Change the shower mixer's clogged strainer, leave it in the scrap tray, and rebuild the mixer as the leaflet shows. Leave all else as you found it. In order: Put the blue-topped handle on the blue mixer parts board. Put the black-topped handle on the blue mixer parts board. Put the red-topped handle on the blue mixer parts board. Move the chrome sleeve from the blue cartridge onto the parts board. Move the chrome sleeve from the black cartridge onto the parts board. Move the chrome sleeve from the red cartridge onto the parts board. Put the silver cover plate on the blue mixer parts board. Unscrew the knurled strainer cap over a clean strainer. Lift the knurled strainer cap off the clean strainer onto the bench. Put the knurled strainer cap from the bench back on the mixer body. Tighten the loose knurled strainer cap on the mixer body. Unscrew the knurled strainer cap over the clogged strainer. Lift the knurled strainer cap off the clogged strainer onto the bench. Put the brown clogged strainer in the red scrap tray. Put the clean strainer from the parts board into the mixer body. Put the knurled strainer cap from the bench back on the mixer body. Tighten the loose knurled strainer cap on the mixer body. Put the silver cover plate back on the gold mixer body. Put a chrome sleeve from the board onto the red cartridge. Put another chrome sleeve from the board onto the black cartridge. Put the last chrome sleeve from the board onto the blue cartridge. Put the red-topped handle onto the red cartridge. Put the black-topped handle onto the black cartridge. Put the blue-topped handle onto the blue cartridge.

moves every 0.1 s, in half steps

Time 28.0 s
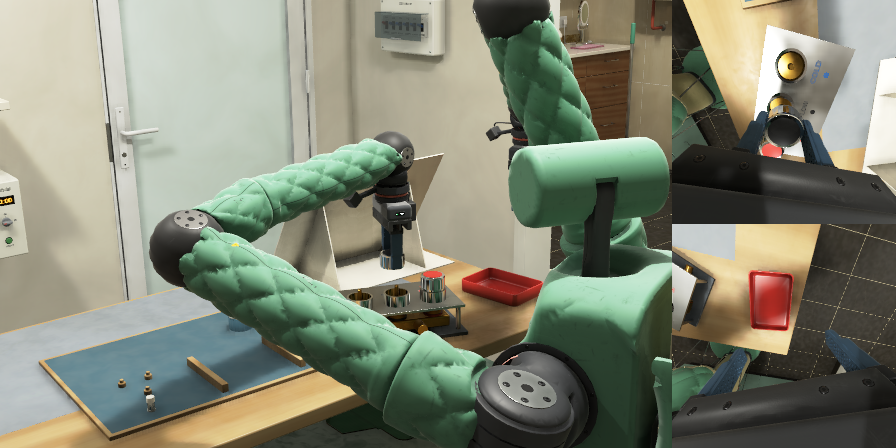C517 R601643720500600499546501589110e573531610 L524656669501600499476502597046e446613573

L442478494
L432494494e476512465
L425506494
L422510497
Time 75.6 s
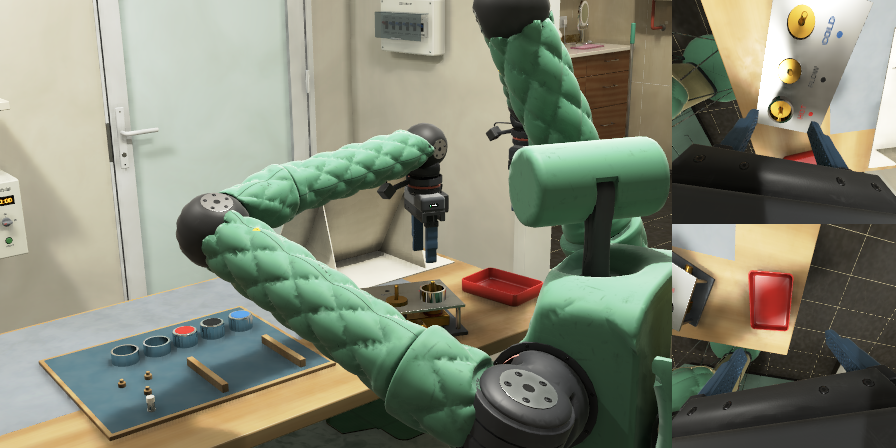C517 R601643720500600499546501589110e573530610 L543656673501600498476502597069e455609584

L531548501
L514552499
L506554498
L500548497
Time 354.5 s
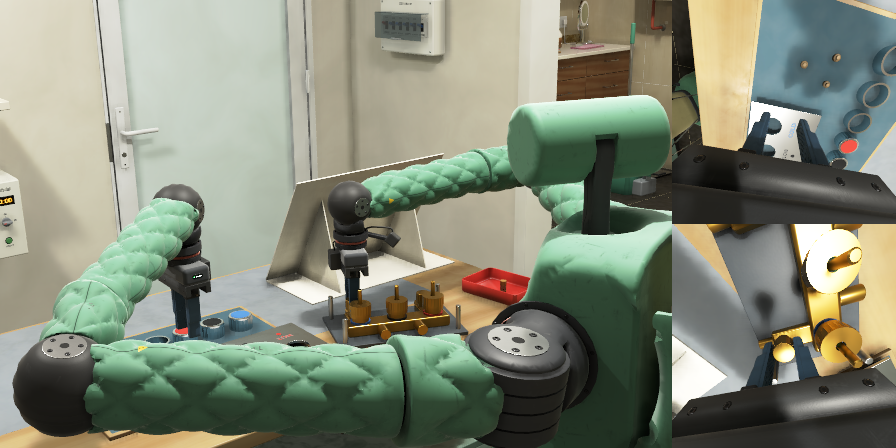C517 R505683679499600501520502402027e614624743 L434666612502600499442502581038e424625487

hold
hold
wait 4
R500496497500516500500
R500496497500532500500
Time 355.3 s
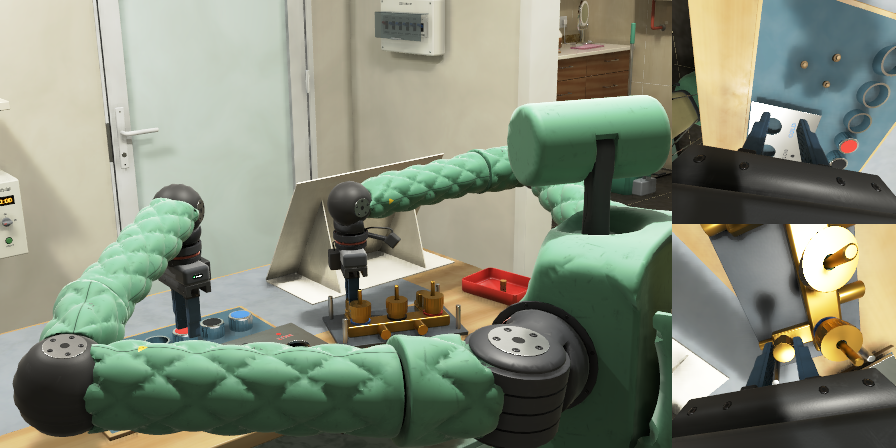C517 R505683679499600501513502401027e614624743 L434666612502600499442502581038e424625487

R500496497500552500500
R500496497500568500500
R502496496500582500500e492496499
R502496496500588500500
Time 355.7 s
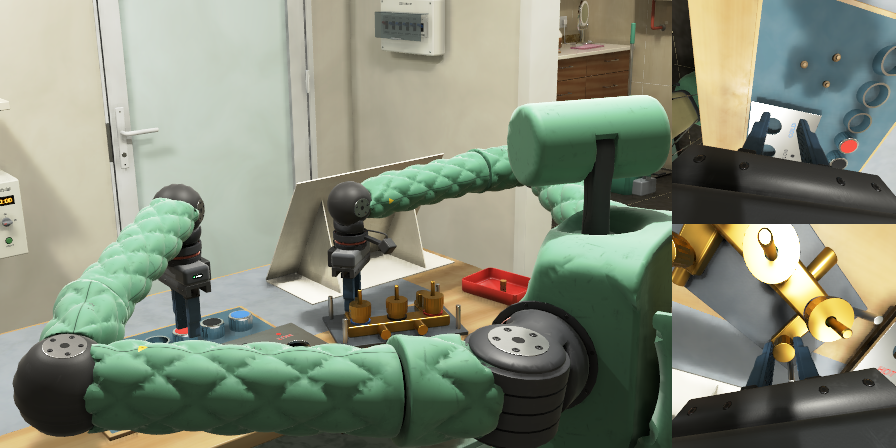C517 R505683679500600502463502407027e614624743 L434666612502600499442502581038e424625487

R502498496500592500500e492494499
R502498496500594500500
R502498496500596500500
R502498496500596500500e492496499
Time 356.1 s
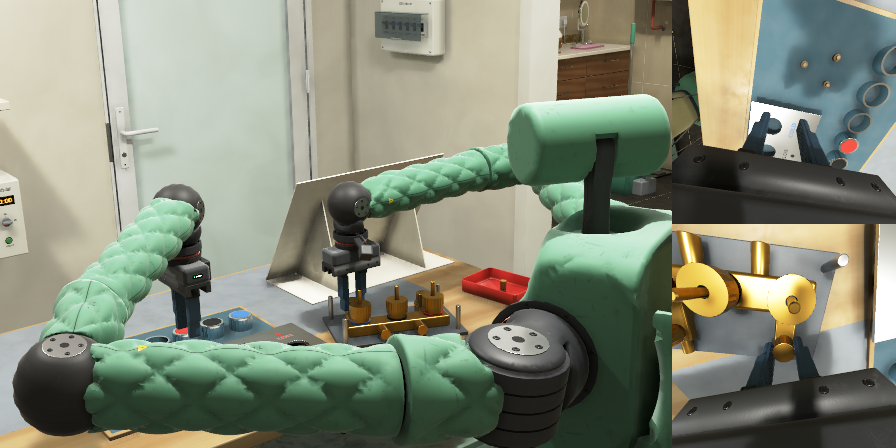C517 R505683680501600502413502451027e614622743 L434666612502600499442502581038e424625487

R502498496500592500500
R502498496500594500500
R502498496500594500500e492496499
R502498496500594500500
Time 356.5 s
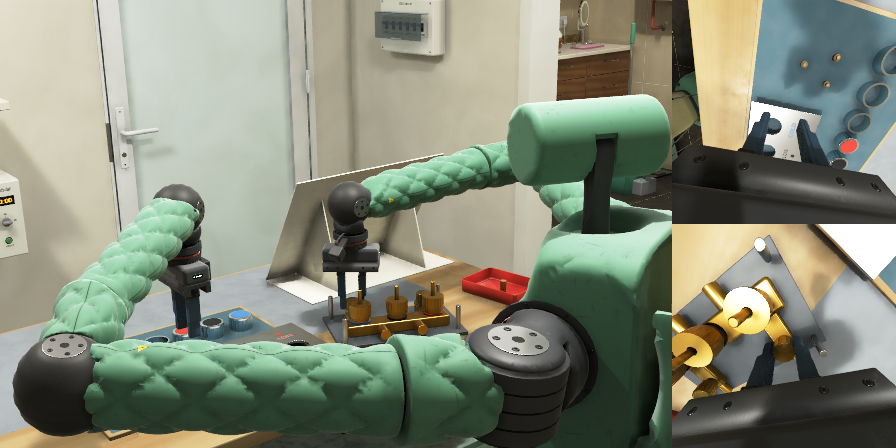C517 R506683680502600501402501517027e615621743 L434666612502600499442502581038e424625487

R502498496500594500500
R502496496500592500500e492494499
R502496496500594500500
R502496496500594500500
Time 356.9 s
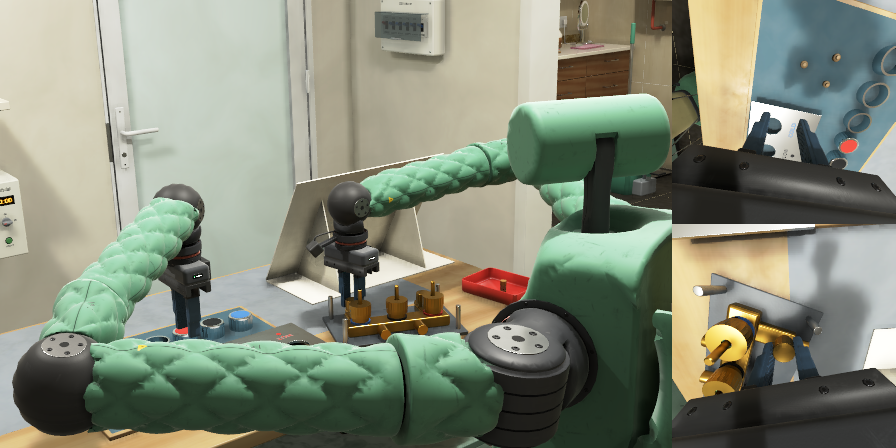C517 R507683680502600500433502575027e615619742 L434666612502600499442502581038e424625487

R504496495500596500500e492496499
R504496495500596500500
R502498496500594500500e490492497
R502498496500592500500
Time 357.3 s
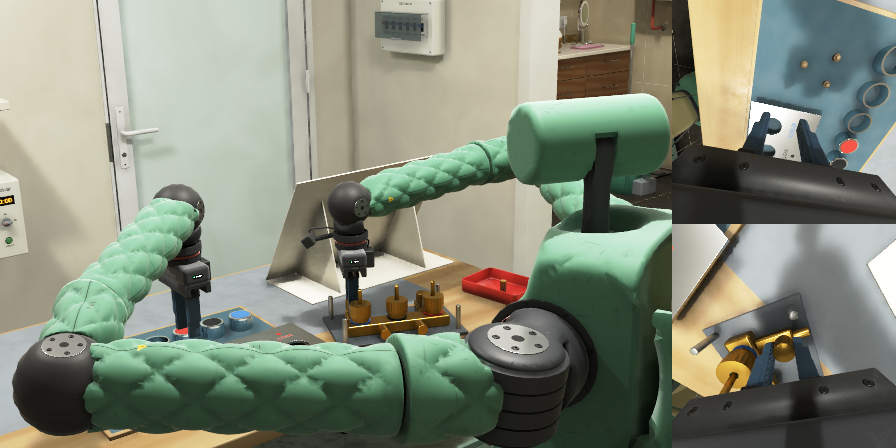C517 R507683679501600499495502600027e615617742 L434666612502600499442502581038e424625487

R502498496500594500500
R502498496500596500500e490494497
R502498496500594500500
R502498496500594500500
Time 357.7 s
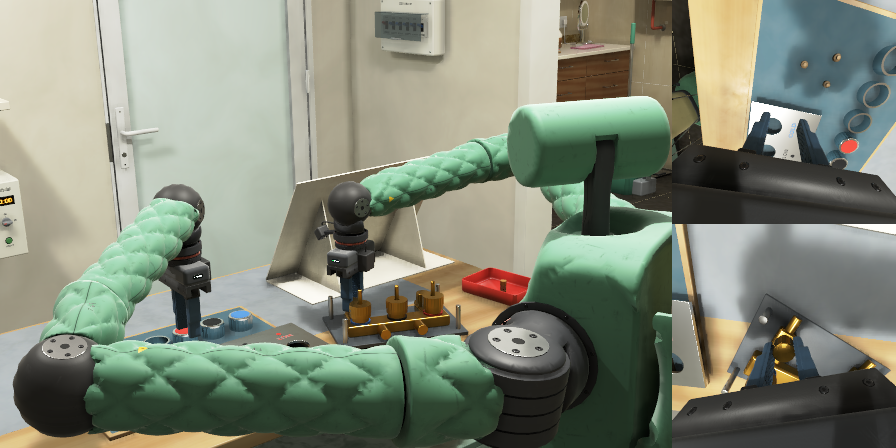C517 R507683679500600498560502580027e615616742 L434666612502600499442502581038e424625487

R502498496500594500500e489494499
R502498496500594500500
R502498496500594500500
R502498496500592500500e489494499
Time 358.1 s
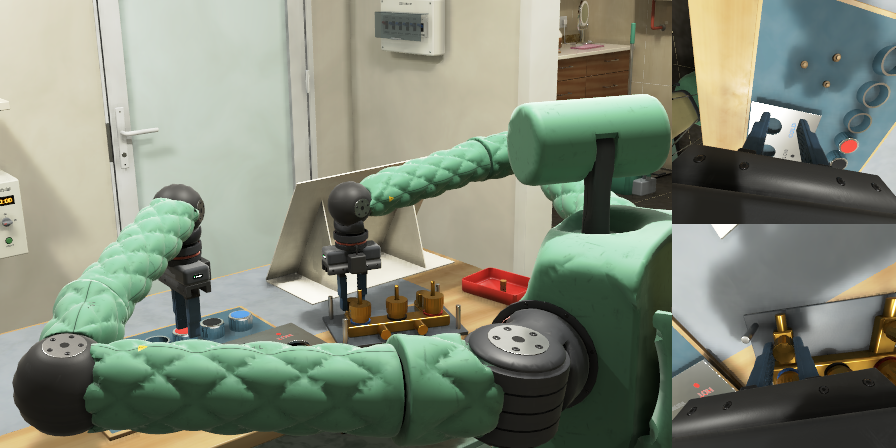C517 R507683678499600499597502526027e615614742 L434666612502600499442502581038e424625487

R502498496500586500500
R502498496500578500500
R502498496500562500500
R502498496500544500500e489496496
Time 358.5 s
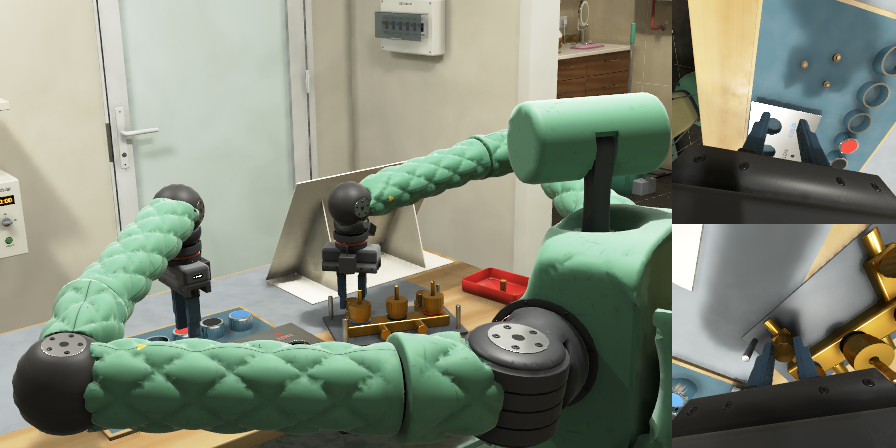C517 R506683678498600499597502475027e615613741 L434666612502600499442502581038e424625487

R500498497500524500500
hold
hold
hold
R502498496500500500514
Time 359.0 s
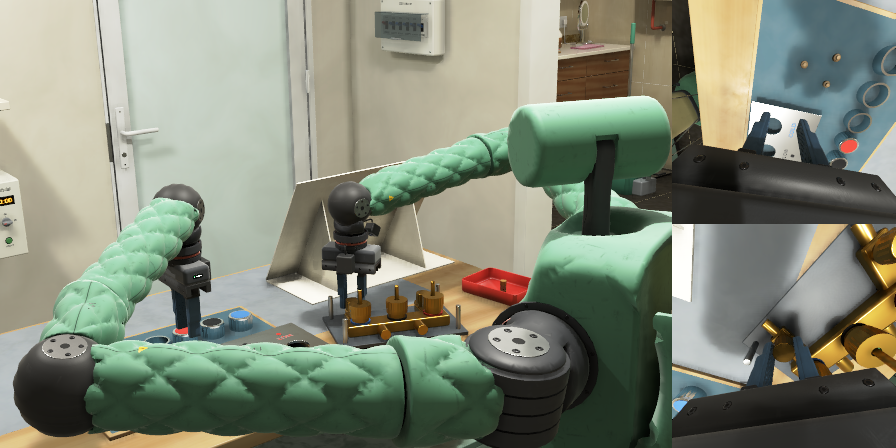C517 R506683678498600500595502468027e615612741 L434666612502600499442502581038e424625487

R502498496500500500511
hold
R500498497
R500498497500496500500
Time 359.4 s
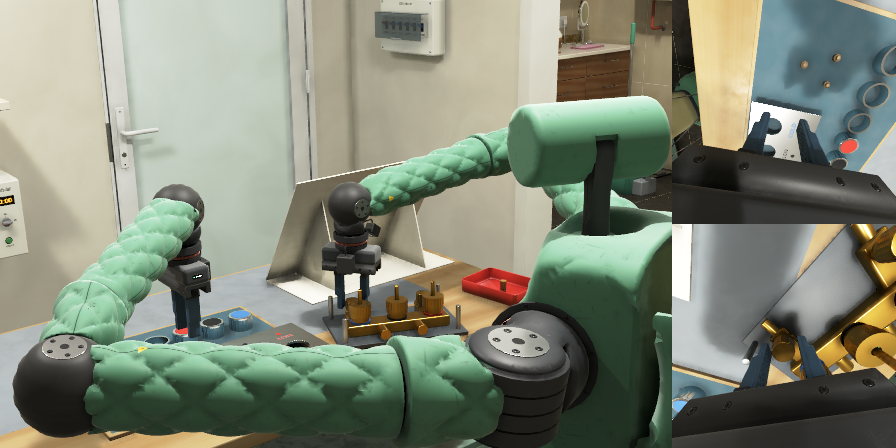C517 R506683678498600499595501468038e615612741 L434666612502600499442502581038e424625487

R502498499500484500500
R502496499500466500500
R502496499500444500500
R500496497500428500500e488508501
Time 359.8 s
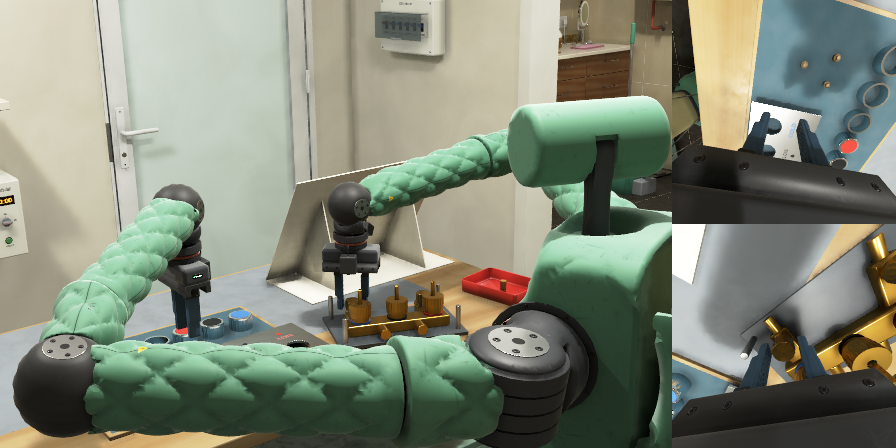C517 R506683678499600499600501491038e615613741 L434666612502600499442502581038e424625487

R502498499500414500500
R502498499500404500500
R503498498500400500500e491512502
R500496497500402500500
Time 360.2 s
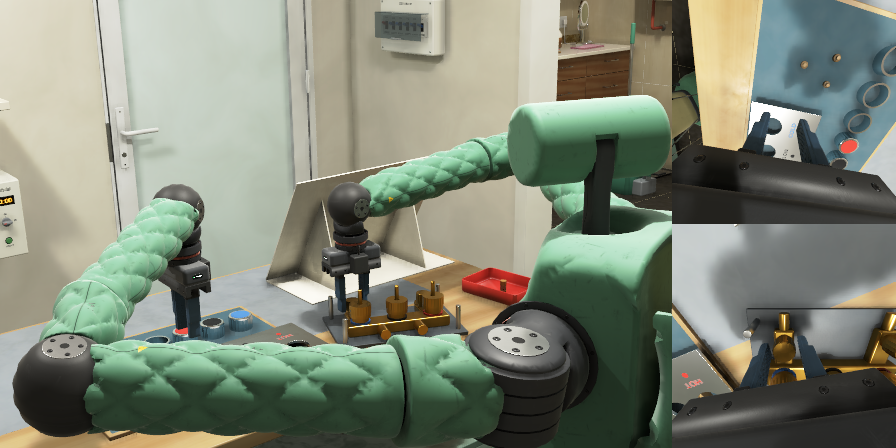C517 R507683678500600498584501554038e615615742 L434666612502600499442502581038e424625487

R500496497500400500500
R502498499500398500500e491512502
R502498499500398500500
R502496499500400500500
